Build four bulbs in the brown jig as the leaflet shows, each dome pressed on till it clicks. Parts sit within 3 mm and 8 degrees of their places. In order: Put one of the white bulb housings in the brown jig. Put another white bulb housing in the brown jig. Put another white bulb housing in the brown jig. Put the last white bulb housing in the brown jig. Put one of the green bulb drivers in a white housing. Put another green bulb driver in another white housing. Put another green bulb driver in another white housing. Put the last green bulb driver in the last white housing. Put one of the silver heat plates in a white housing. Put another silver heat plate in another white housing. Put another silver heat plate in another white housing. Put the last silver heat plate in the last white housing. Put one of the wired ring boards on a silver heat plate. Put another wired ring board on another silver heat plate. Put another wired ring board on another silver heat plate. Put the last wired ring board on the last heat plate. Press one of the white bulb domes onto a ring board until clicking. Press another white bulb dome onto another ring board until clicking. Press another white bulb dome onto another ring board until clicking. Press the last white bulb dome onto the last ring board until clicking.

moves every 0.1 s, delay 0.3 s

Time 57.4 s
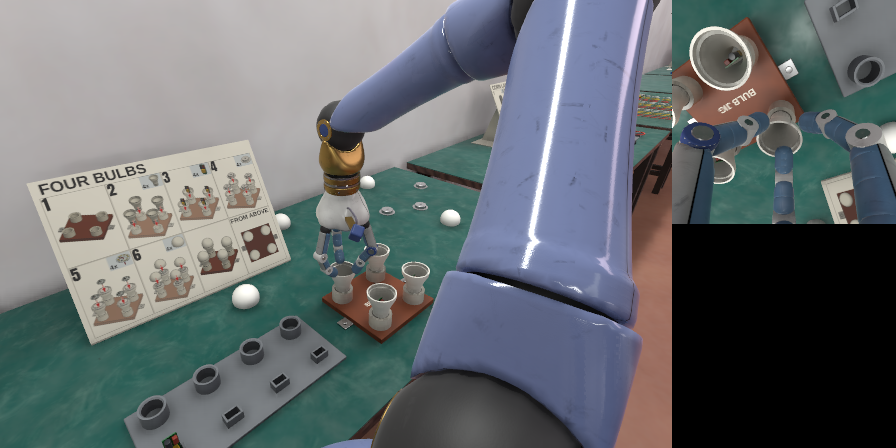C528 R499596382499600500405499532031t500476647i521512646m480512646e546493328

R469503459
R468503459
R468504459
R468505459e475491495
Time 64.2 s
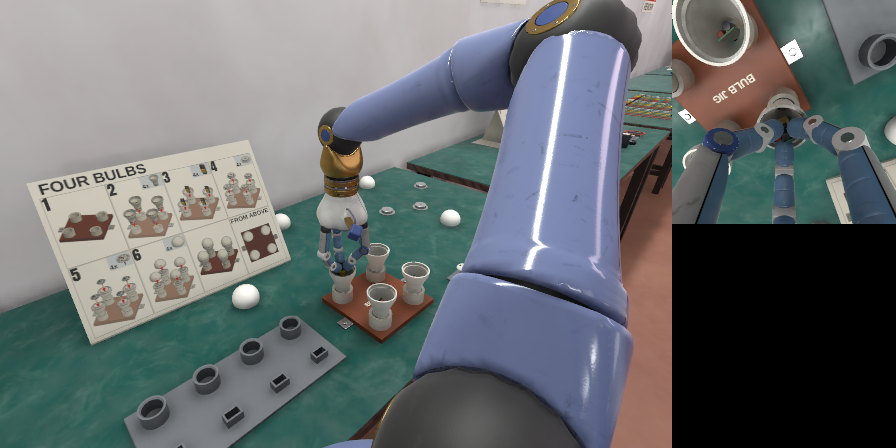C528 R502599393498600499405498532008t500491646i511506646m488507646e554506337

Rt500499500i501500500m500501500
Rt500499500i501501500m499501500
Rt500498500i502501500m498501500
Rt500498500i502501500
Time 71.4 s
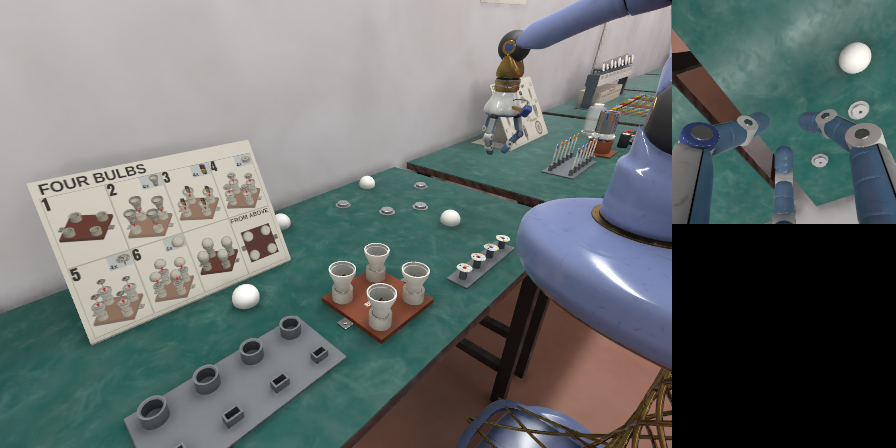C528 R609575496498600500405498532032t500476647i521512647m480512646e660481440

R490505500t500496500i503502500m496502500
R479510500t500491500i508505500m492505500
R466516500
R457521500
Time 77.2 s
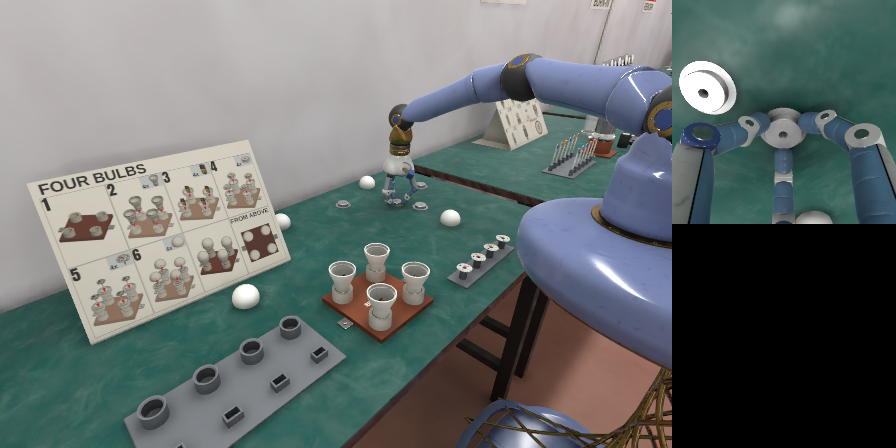C528 R545618507498600500405498532031t500477647i520512647m479512647e605521460

R487486447
R488487447
R487486446e498482494
R486486446e495486494
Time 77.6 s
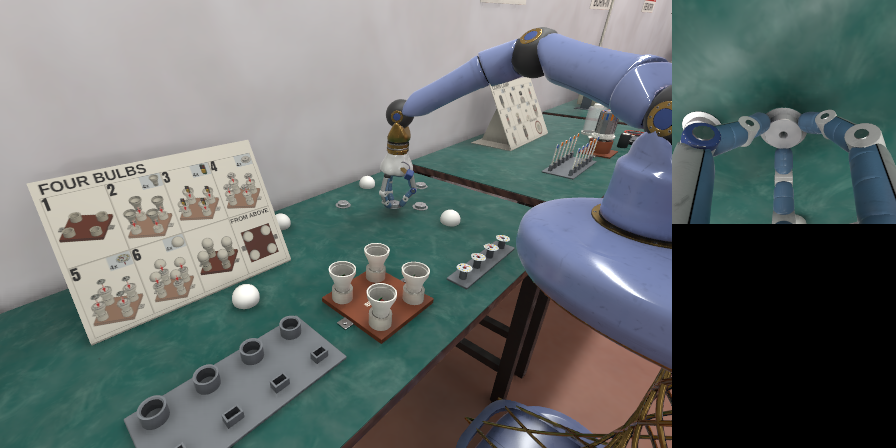C528 R540611485498600501405498532031t500477647i520512647m479512647e607508458

R486487448e491485492
R486486448e492491494
R486486446e489492493
R487486447e485489490
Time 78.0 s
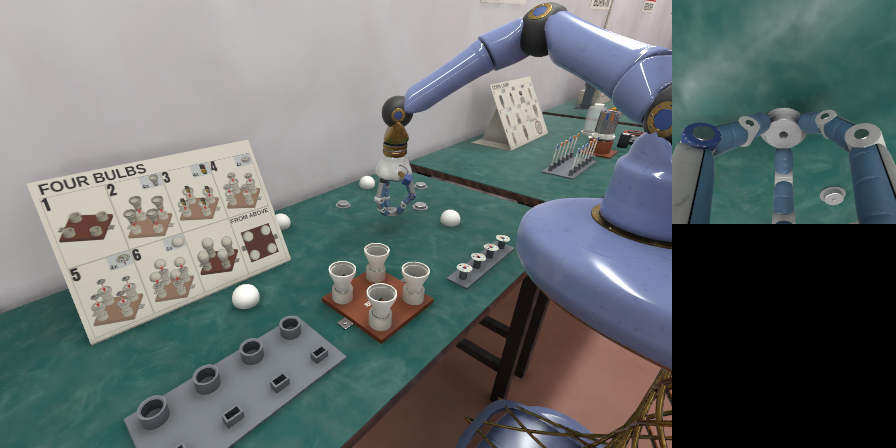C528 R535606465498600501405498532031t500477647i520512647m479512647e604499455

R486486448
R486486449m506499498
R487487449
R488488449e482499491
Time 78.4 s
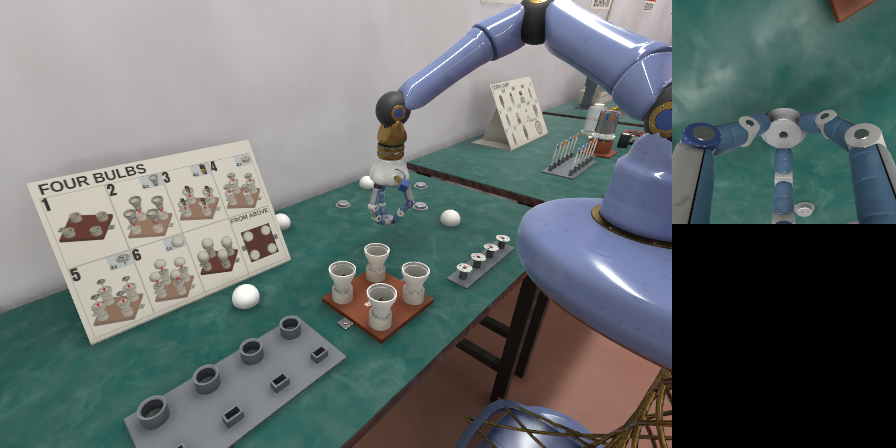C528 R529600441498600500405498532031t500477647i520512647m479512647e598494450

R488489453e482505493
R491496466e486512498
R494503479e491522506
R497504491e496518507
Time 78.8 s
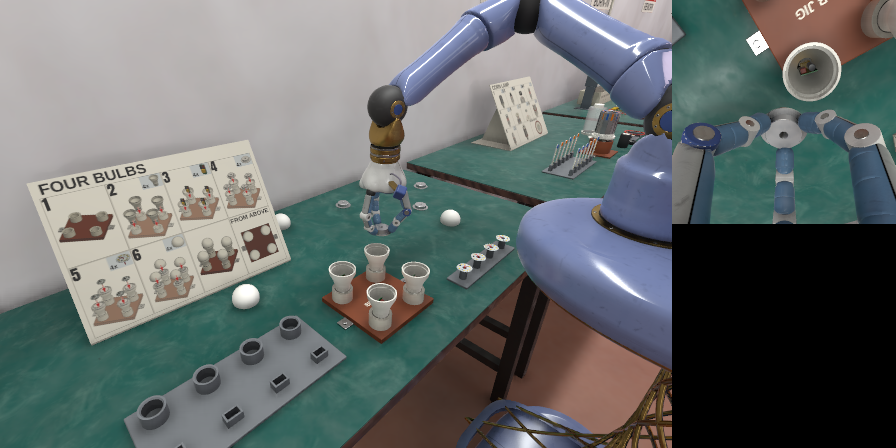C528 R523594418498600500405498532030t500478646i520512647m480513646e589492445

Re499507503
hold
hold
R501504500
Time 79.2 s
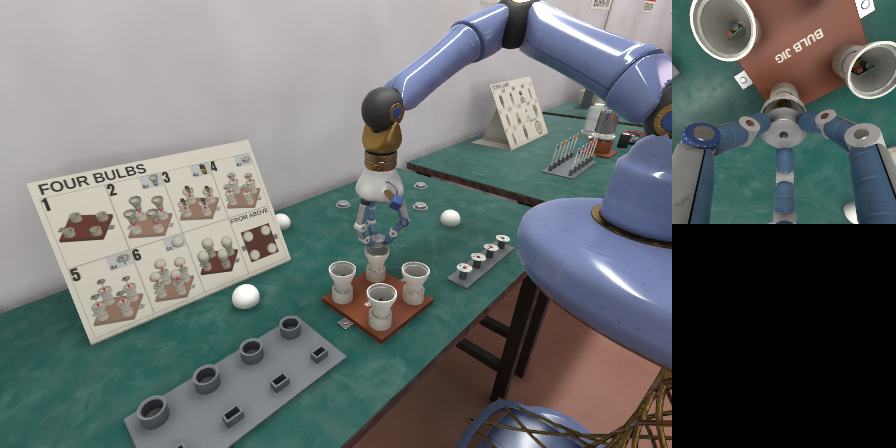C528 R520594410498600500405498532030t500478646i520512647m480513646e587499447

R501509500i495497498m504498499e499509503
R500511500e498513504
R500510501e499511504
Re499507502
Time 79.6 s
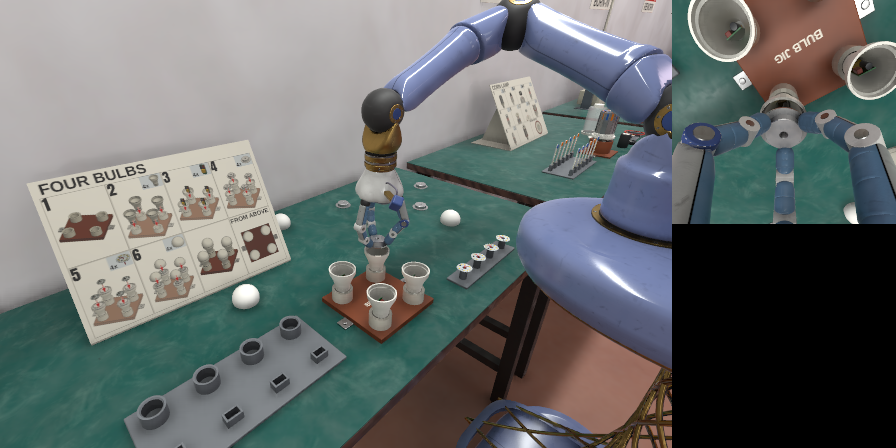C528 R521596410498600500405498532030t500478646i520512647m480513646e587500448

R500501500
hold
hold
Rt500501499i497499499m502499499
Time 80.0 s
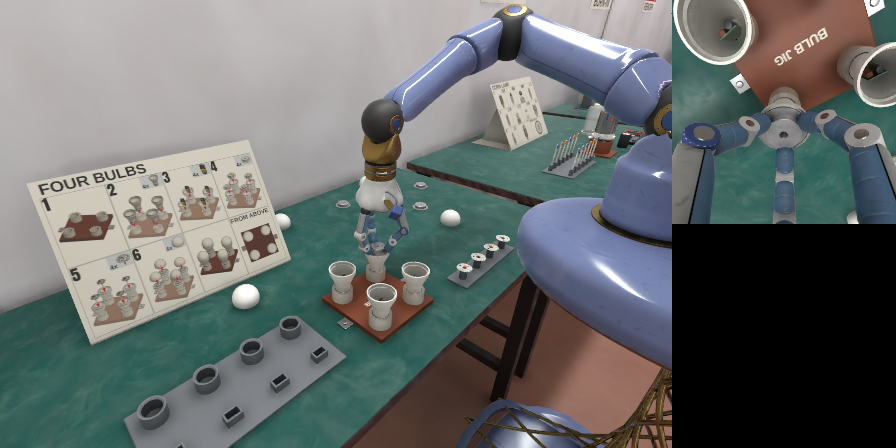C528 R521599411498600500405498532030t500478646i520512647m480513647e586504449

Rt500499500i499500500m501500500
Ri501501500m499501500
Rt500498500i502501500m498501500
Rt500497500i503501500m498501500
Rt500497500i503502500m497502500
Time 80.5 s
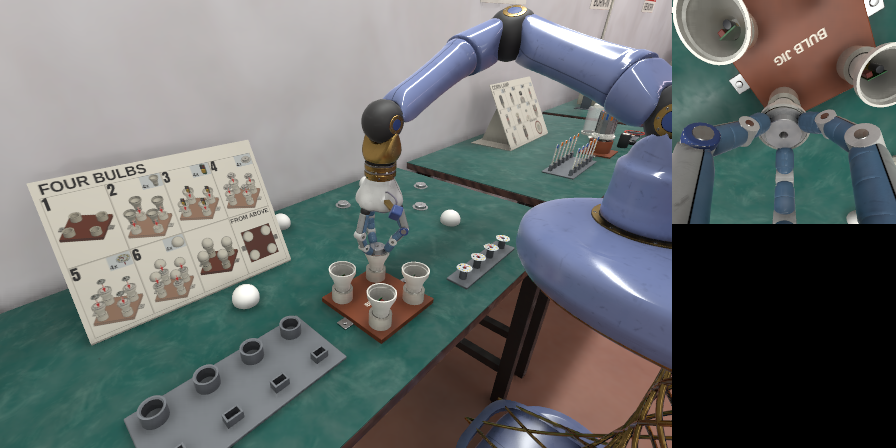C528 R521599411498600500405498532031t500477646i520512647m480513647e586504449

Rt500490500i508505500m492504500
Rt500492500i509505500m491504500
Ri509505500m491504500
Rt500499500i503501500m497501500
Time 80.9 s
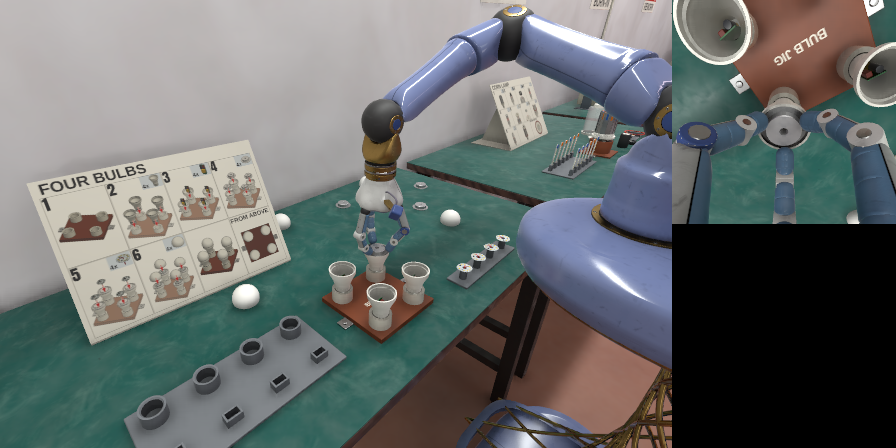C528 R521599411498600500405498532036t500474646i522513647m478514646e586504449

Ri499500500m501499500
Ri498499500
hold
hold
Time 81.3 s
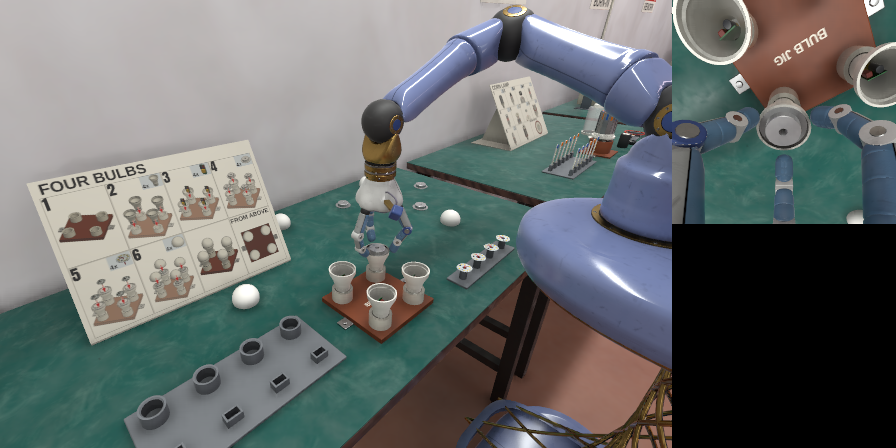C528 R521599411498600500405498532052t500467646i530517647m470517646e586504449

R501490502
R502482505
R508485517
R513492530
R518501540
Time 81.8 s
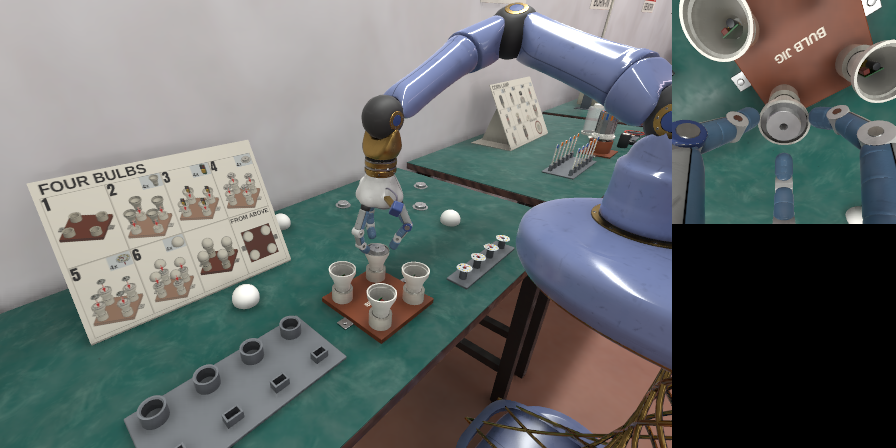C528 R521595412498600500405498532050t500467646i529517647m472516646e588501449

R521507545
R521510547
R521510547
R521510547
